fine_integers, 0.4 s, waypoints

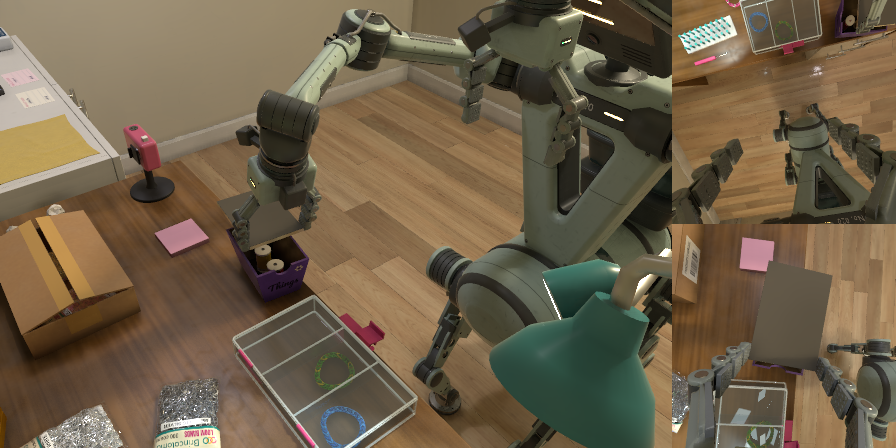R 675 -155 128, -4 -30 -95, -99 13 0, 93. L 472 91 332, 0 0 -100, 0 -100 0, 116. Camera 1009 450 680, -47 -63 -62, -80 60 0
67467,-15500,12840,19134,-21709,3035,9290,47225,9085,33207,31412,-12,4,11597

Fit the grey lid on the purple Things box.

67882,-14030,10568,19030,-21786,3019,8586,47252,9088,33178,31408,-7,-4,11600
